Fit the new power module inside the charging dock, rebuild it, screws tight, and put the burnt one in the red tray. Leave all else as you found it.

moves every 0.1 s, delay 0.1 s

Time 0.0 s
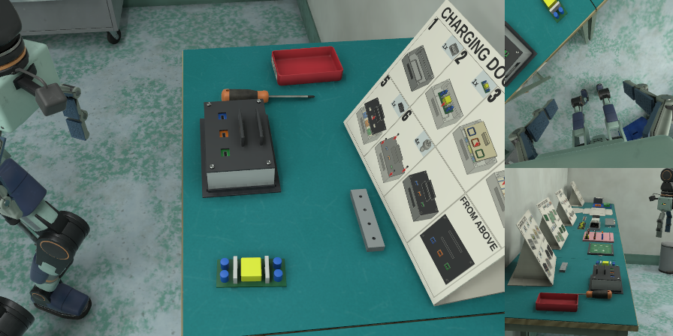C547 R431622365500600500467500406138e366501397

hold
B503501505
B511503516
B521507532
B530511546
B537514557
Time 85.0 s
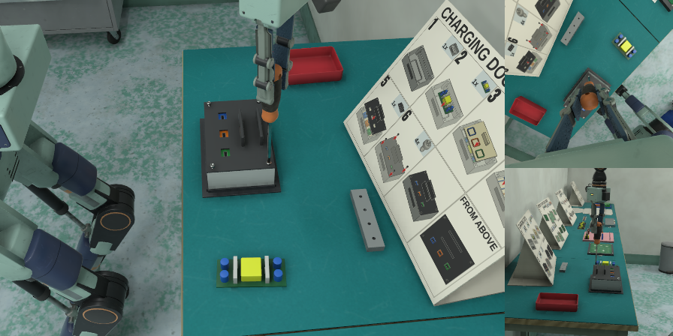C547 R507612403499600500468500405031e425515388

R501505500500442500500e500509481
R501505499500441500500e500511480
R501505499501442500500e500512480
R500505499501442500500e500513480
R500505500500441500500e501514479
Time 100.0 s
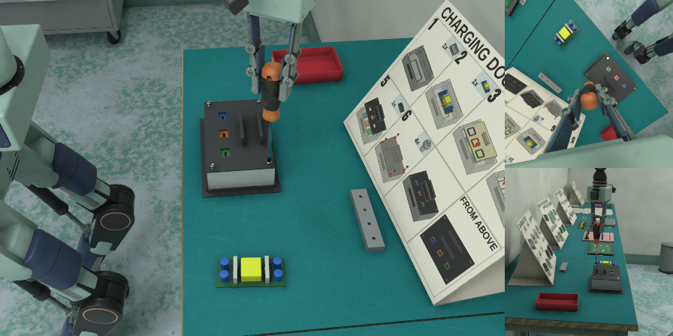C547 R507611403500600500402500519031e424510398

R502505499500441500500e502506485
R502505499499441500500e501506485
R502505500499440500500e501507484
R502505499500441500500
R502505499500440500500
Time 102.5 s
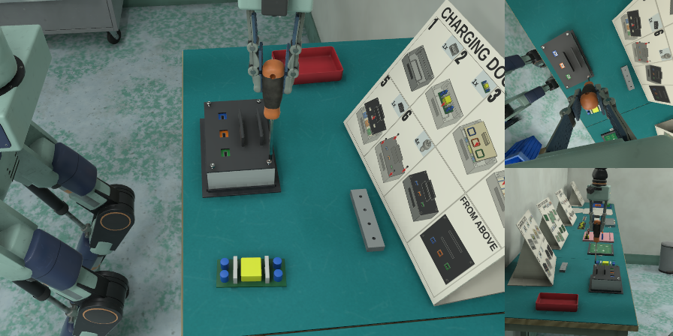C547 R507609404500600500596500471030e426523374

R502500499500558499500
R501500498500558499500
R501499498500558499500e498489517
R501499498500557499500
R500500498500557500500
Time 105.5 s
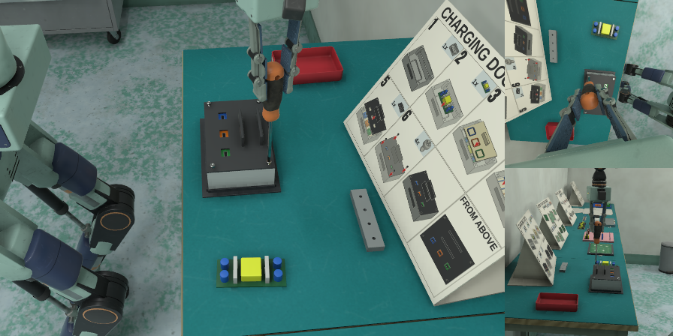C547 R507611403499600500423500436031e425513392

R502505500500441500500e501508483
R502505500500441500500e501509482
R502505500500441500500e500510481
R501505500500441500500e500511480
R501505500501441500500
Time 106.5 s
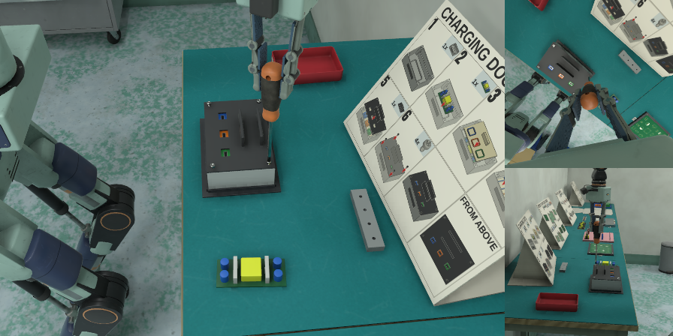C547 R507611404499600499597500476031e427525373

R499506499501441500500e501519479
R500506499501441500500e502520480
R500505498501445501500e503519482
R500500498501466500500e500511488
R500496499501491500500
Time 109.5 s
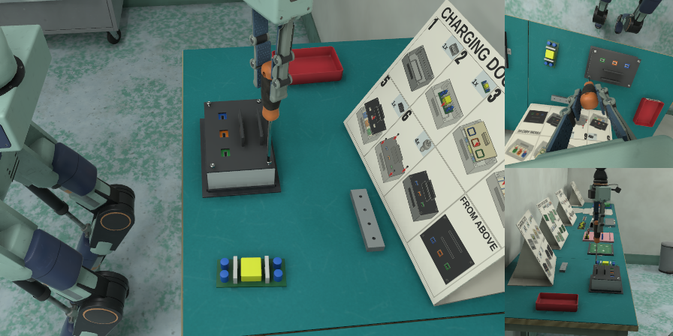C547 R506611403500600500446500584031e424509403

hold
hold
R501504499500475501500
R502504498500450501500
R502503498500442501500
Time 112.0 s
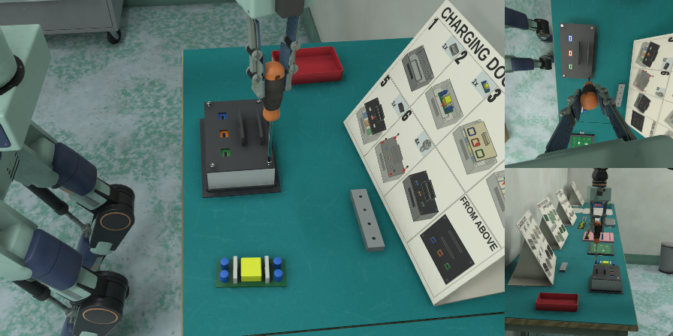C547 R506611404500600500581500558031e428532366

R500503499
hold
hold
R501498500
R501493500500501500500
R500490502500511500500e499496503
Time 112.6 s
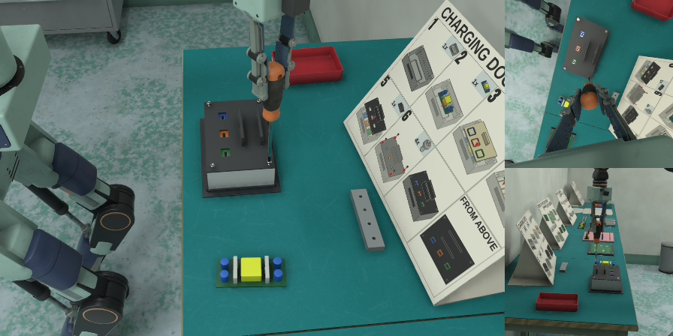C547 R506610404500600500575500566030e428532365

R500490505500524499500
R501489507500539499500
R501487510500549500500
R501489513500554499500e497480523
R500492516500556499500e498482523
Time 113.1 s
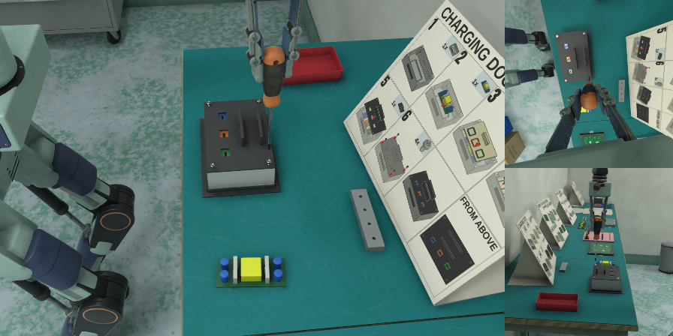C547 R507604408500600500600500506031e426523374

R499496518500555499500e499483524
R499498519500556499500e499484526
R499500520500556499500e499485526
R499499520500556499500e499486526
R499499519500555499500e499488525
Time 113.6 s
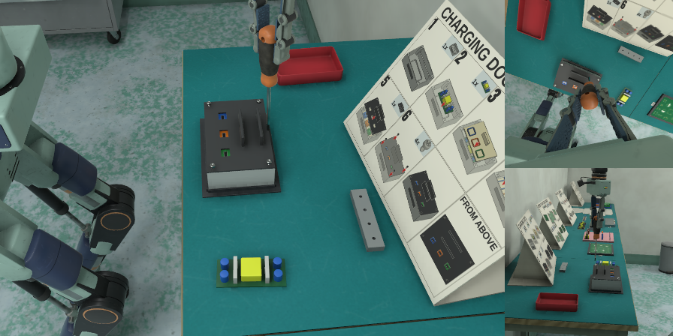C547 R506603418500600499554499416030e426515388

R498499519501557499500e498489524
R497499519501556499500e498490523
R497499519500555499500e498492522
R497500520500556500500
R497500520501556499500
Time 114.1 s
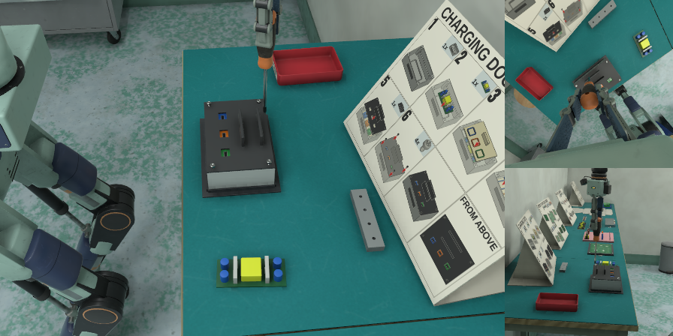C547 R505603429500600499451500413031e425510401

R497499520501556499500
R496500520500556499500
R496503519500555499500e499497516
R496507518501556499500e500498513
R497511515501554500500e502499513
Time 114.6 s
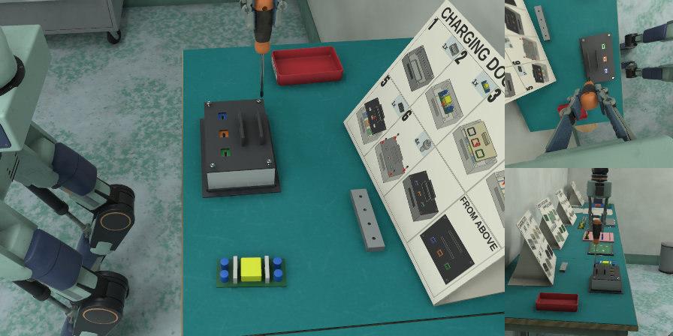C547 R503604439500600500400500500031e423507411

R497515514501550500500e504500512
R498514509500535500500
R499508504500518499500
R499503501500507499500
R500500500500502500500
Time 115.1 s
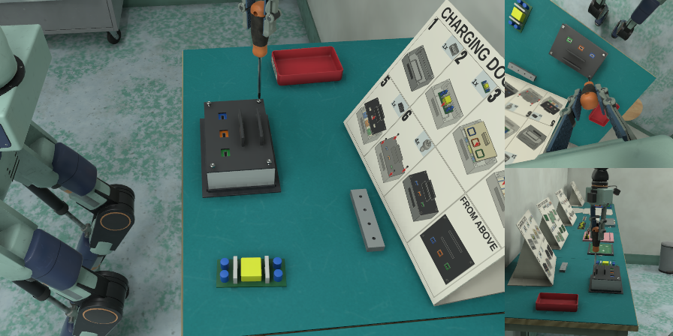C547 R502610444500600500421500561031e424507415

hold
R500500500
hold
hold
hold
R500501500
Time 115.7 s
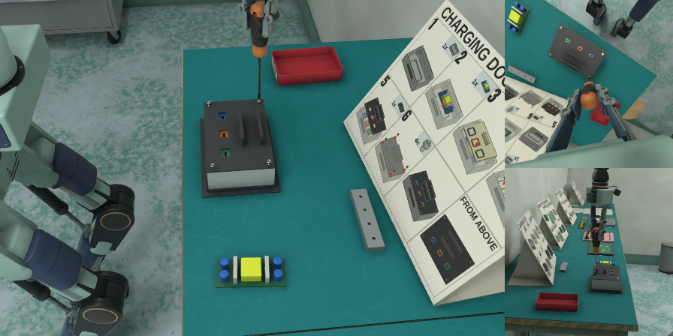C547 R502610444500600500422500562031e425507415

R500503501
R500507501
R500509500
R500506500
hold
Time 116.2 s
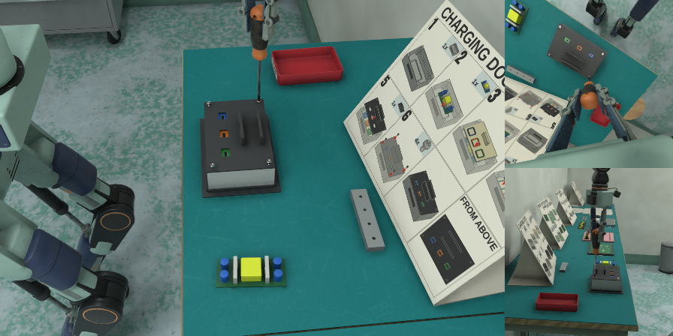C547 R502612445500600500422500562031e426508415

hold
R501506500500476500500
R501506499500451500500
R502506498500442501500e506505485
R502506499500441501500e508507483
R503506499500441500500e507507484
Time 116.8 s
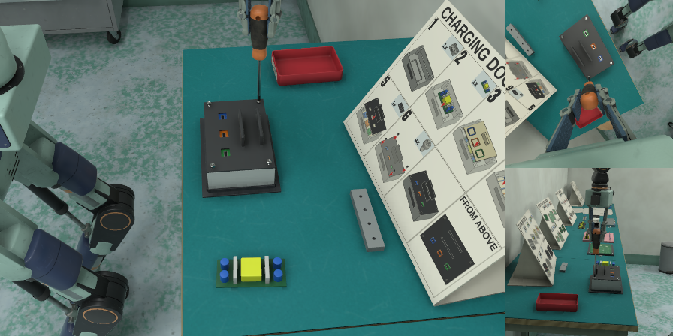C547 R502612445500600500400500498031e428510410

R502505499500442500500e507507484
R503505500500441500500e508508484
R503505500499441500500e509509484
R503505501499441500500e509510483
R502505500500442500500e508510483
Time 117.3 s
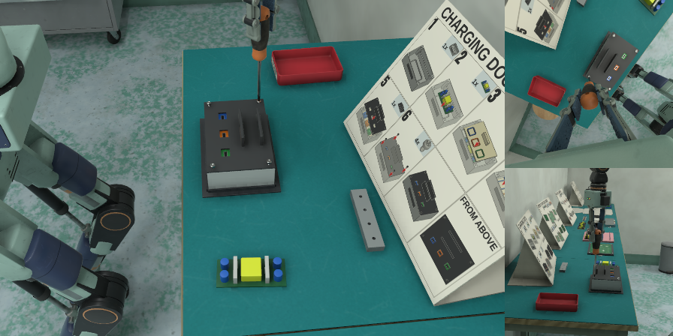C547 R503612445499600500457499410031e432514402

R502505500500441500500e508511482
R502506501500442500500e508512482
R501506501500442500500e509513482
R501506501500441500500e508514481
R500506501501441500500e508515481
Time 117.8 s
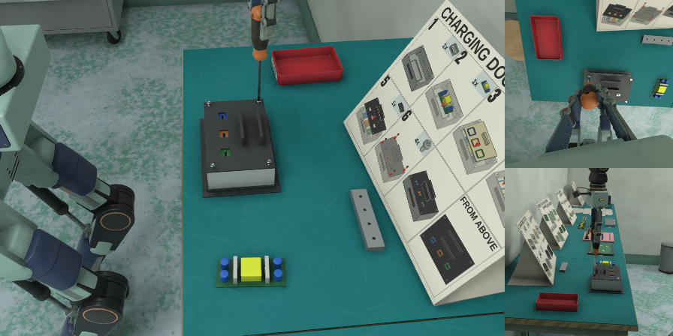C547 R503611446499600499562500422031e437521393

R500506500501442500500e509517481
R500506500501441500500e509518480
R500506500501442500500e509519481
R500506500501441500500e509521482
R500506500501442500500e509521483
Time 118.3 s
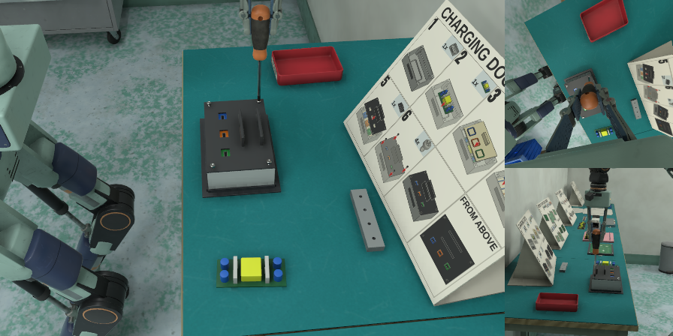C547 R502611446499600499598501520031e442530384

R500506499501441500500e509522483
R500505498501446500500e508521484
R500501499501467500500
R501496500501493500500
R501495501501522499500
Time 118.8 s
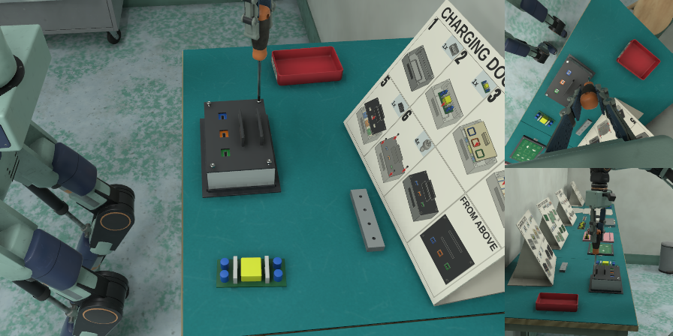C547 R501611446499600499551501586030e445537379

R501496501501546498500
R501498500500556499500e491481512
R502499501500558500500
R503500500500557500500
R502499500500558499500e491482516
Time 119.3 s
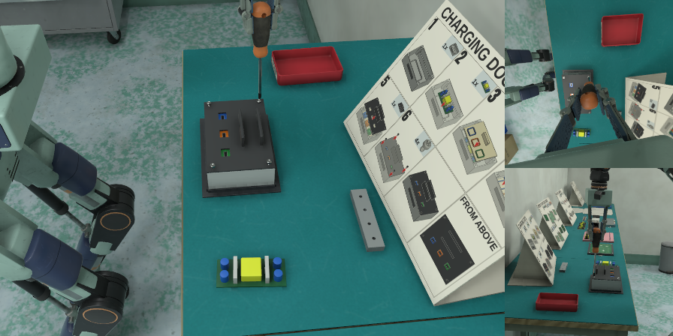C547 R502610447500600500599500514030e440526386

R502499499500558499500
R502500499500557499500
R501500498500558499500e490486516
R500499498500557499500
R501499497501557499500
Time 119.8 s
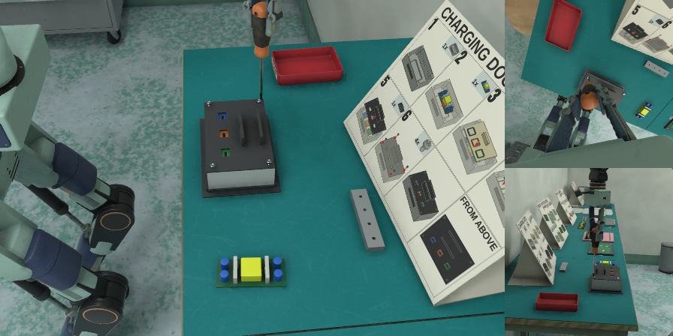C547 R503610446500600500556500417030e434518395

R501499498500557499500e492488516
R499500498500557500500
R499500498500558500500
R498500498500558499500e492491515
R498500499500558499500
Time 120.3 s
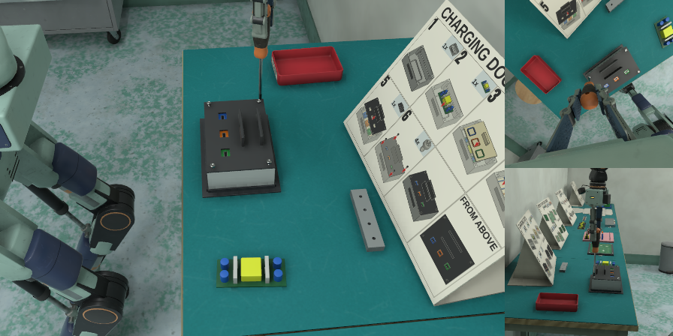C547 R503610445500600500452500412030e430512404

R498500499500558499500
R498499499500557499500
R498499500500557499500e493495512
R498499500500558499500
R498500500500558500500
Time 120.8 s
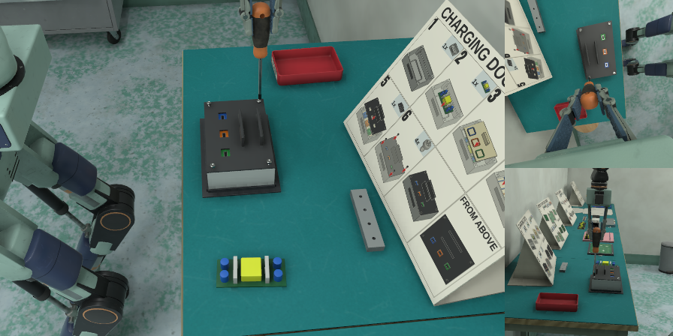C547 R502610444500600500400500504030e426509412

R498501502500553499500
R499505501500533499500
R499508500
R499507500
R500505500500500500500
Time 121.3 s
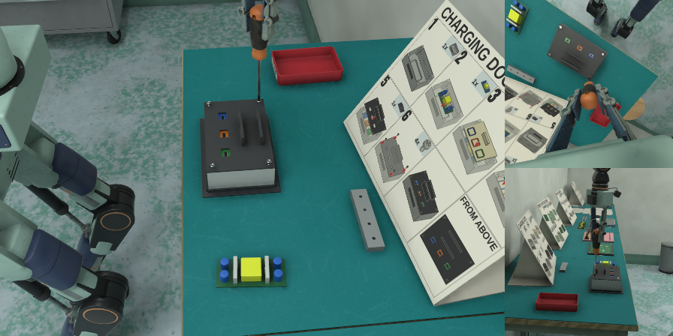C547 R501612445500600500421500562030e425508416

hold
hold
R501505499500475500500e505503491
R502505499500450501500e507504486
R503505498500442501500e507505486
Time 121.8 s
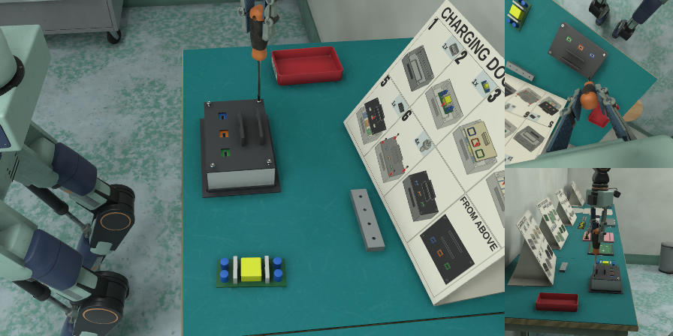C547 R501612445500600500409500541030e427509413

R502505499500441500500e506506485
R502505499500441500500e506507485
R503505499499441500500e508507485
R503505500499440500500e509508484
R503505500500441500500e509509484
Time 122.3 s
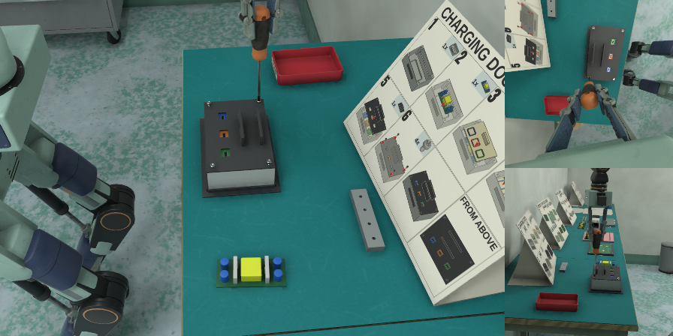C547 R502611445500600500423500437030e430512405

R503505500500441500500e509510483
R502505500500441500500e509511483
R502505501500441500500e509512482
R502505501500441500500e509513482
R501506501500441500500e509513482
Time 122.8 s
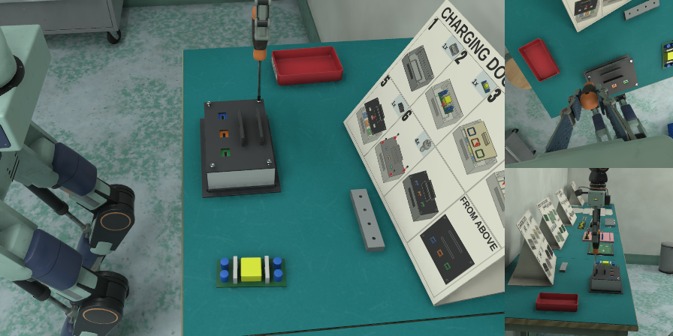C547 R503611446499600500522500402030e435518396

R501506501500441500500e509514481
R501506500500441500500e509516480
R500506500500440500500e509518480
R500506500501441500500e508518480
R500506500501441500500e508519481
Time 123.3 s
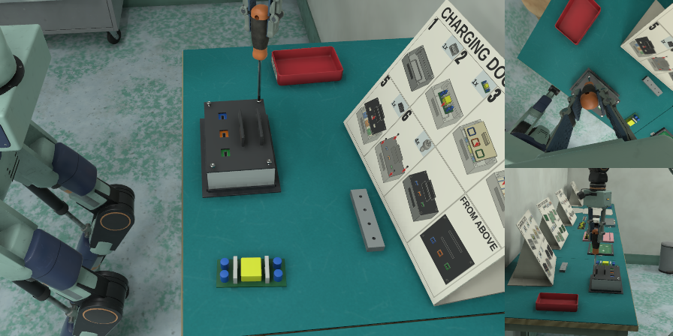C547 R502611447499600499597501476030e440526387

R500506499501440500500e509520481
R500506499501440500500e509521482
R500506499501441500500e509522483
R500505498501445500500e507521484
R500501498501465500500e503513489
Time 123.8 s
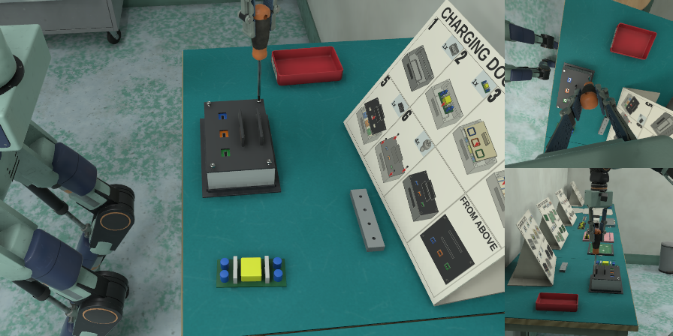C547 R501611446500600499566501576030e445536380

R501496499501492500500
R502495501501522499500
R502496502500546499500
R502498501500556499500e491481512
R502499500500558499500
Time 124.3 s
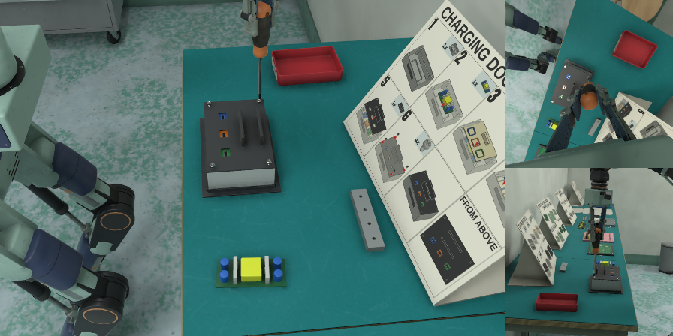C547 R502610446500600500584500555030e442531383

R502499499500557499500
R502499500500557499500e491483515
R502500499500558499500
R502500498500558499500
R502499498501558499500e491485516
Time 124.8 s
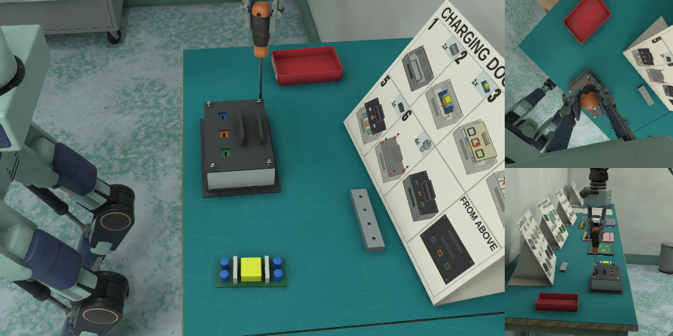C547 R503610446500600500587500450030e437521392

R501499498501557499500
R500500497500557499500e491488516
R499500498500557500500
R500500498500557499500
R499499498500558499500e492489516
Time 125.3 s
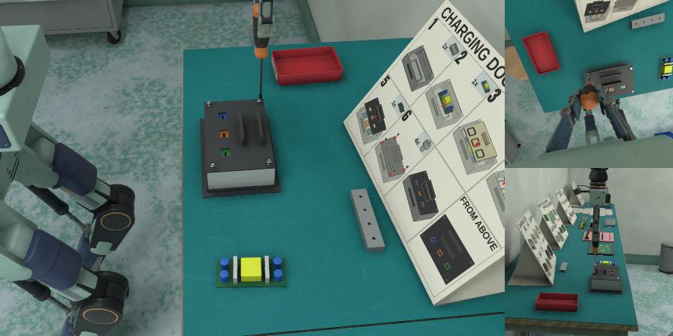C547 R503610445500600500494500400030e431514401

R498499498500557499500
R498500498500558500500
R498500499500557499500
R498499500500558499500e493494513
R497499500500558499500
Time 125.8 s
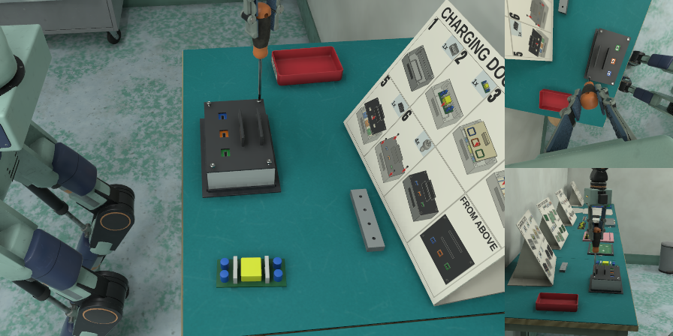C547 R503610444500600500408500461030e427510409

R498500500500557499500
R498500501501557499500
R498500501500554500500e496497509
R498505501500533500500
R500509500
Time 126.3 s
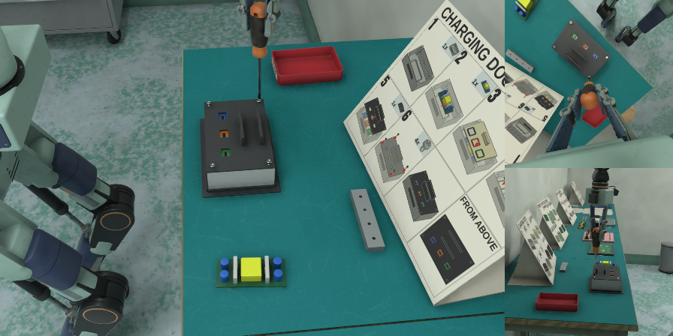C547 R501610444500600500419500559030e425508415

R500507500
hold
hold
R501504500500475501500
R502504499500451501500
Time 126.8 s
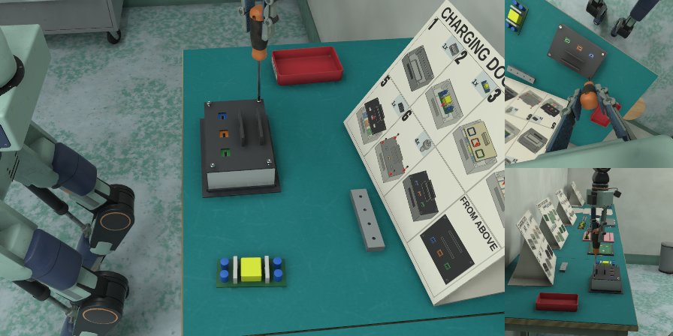C547 R501611444500600500419500558031e426508414

R502505498500442501500e507505485
R502505498500441500500e507506483
R503505499500441500500e507507484
R503505499499441501500e508508485
R503505500499441500500e509508484
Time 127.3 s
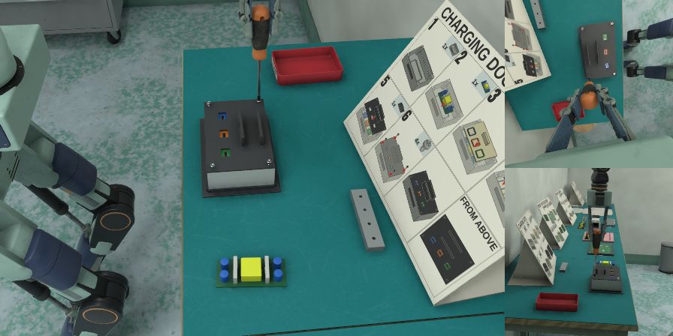C547 R502611444500600500410500456031e429511406

R503505500500440500500e508509483
R503505500500440500500e509510483
R503505500500441500500e509511483
R502505501500441500500e509512482
R501505501500442500500e509513482
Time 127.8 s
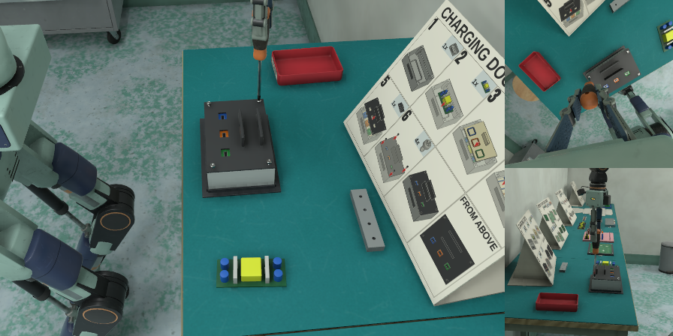C547 R503611445499600500500500400030e434517398

R501505501500441499500e509514481
R501506501500440500500e509515481
R501506500500441500500e509516481
R500506500500442500500e509517481
R500506499500441500500e509518481
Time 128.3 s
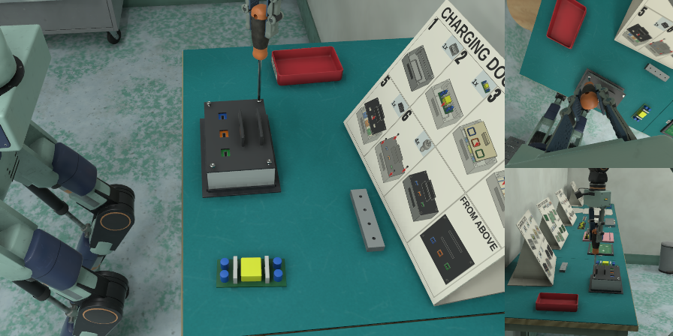C547 R503611447499600500589501455030e439525389

R500506499501440500500e508519481
R500506499501440500500e508520481
R499506499500441500500e509521483
R500506499500441500500e508522483
R500505498501445500500e507521484
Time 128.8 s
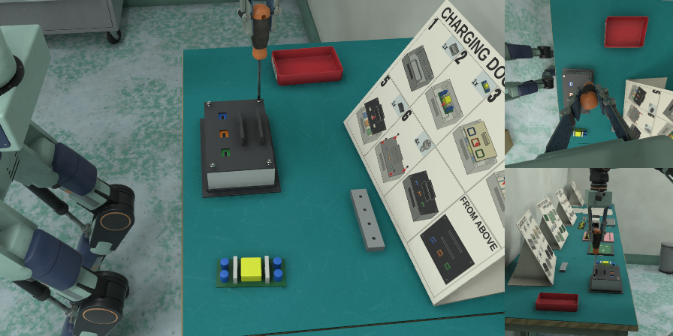C547 R501611447500600499580501560030e444535381

R501500498501466500500
R501496499501491500500
R502494500501522499500
R502495501500546498500
R502499501500556499500e491481512
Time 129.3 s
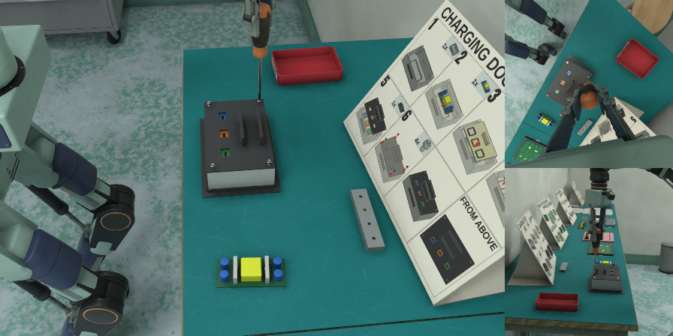C547 R502609446500600500570500571030e443533381

R503500501501557499500
R503500499501558499500e491482513
R502499499500557499500
R502499499500558500500e491483516
R501499499500557500500
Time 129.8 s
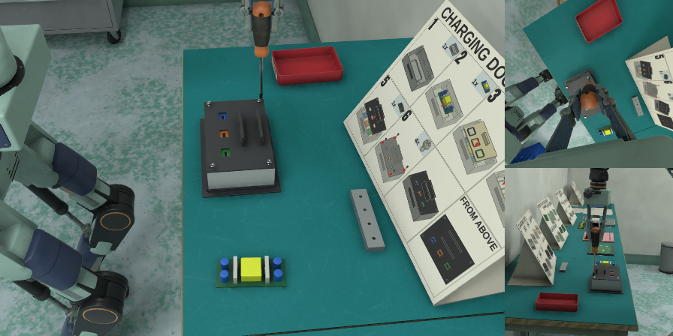C547 R503610446500600500596500470030e438523389

R501500498500558499500e490485516
R501500498500558499500
R501500497500558499500
R500499497500558499500e491488516
R499499498500558499500
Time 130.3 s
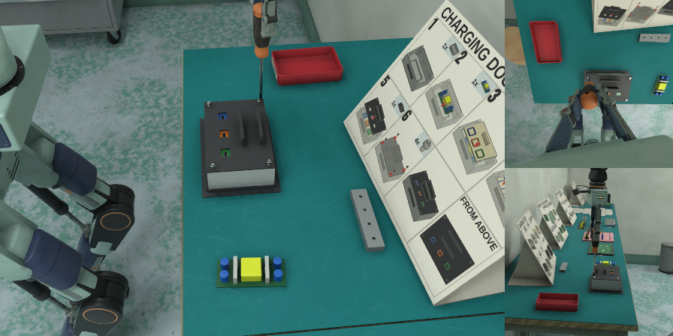C547 R504610445500600500517500401030e433515398

R499500498500558499500
R498500498501558499500e492491515
R497500498501558499500
R498499498500557500500
R498499500500558500500
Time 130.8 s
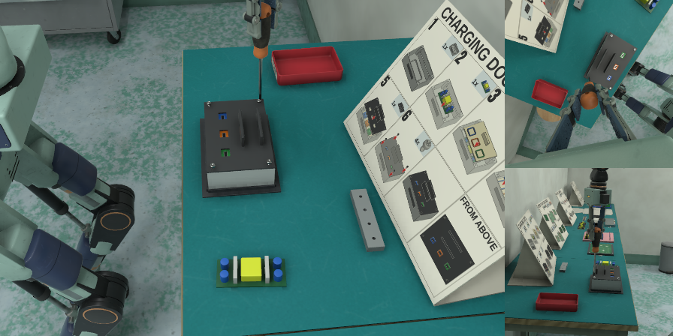C547 R503610444500600500419500441030e428510407

R498500501500558499500e494494512
R497500500500558499500
R497500500500557500500
R498500502500554500500
R499504502500534499500
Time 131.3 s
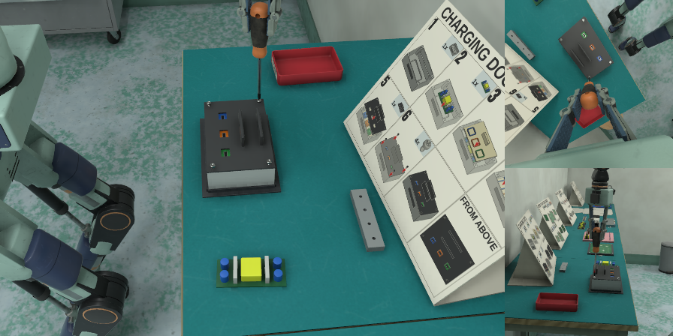C547 R502610444500600500411500545030e425508414

R499508500
R499507499500501500500
hold
hold
R502504499499475501500e506504492
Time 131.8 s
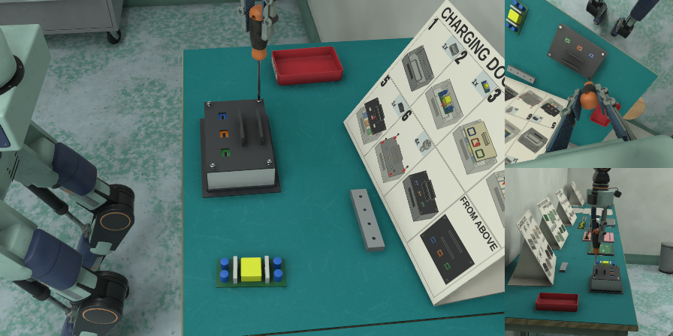C547 R501611444501600500421500562031e425507415

R503504499499451501500e508506486
R503505498500443501500e507506485
R502505498500441500500e506506486
R503505499500441500500e507506485
R503505499499441500500e508508485
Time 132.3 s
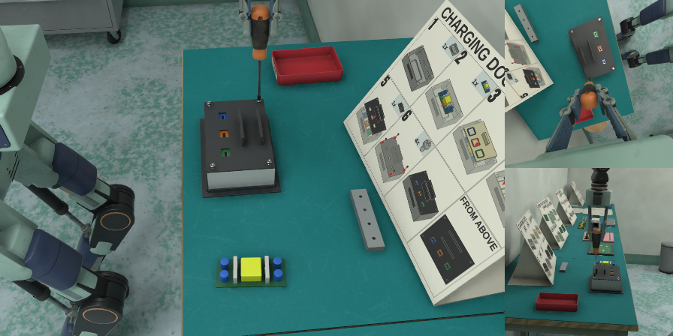C547 R502611444500600500403500476031e429510408

R503505499499441500500e508508484
R503505499500442500500e508509484
R503505500500441500500e509510483
R503505500499440500500e509511483
R502505501499441500500e509512483
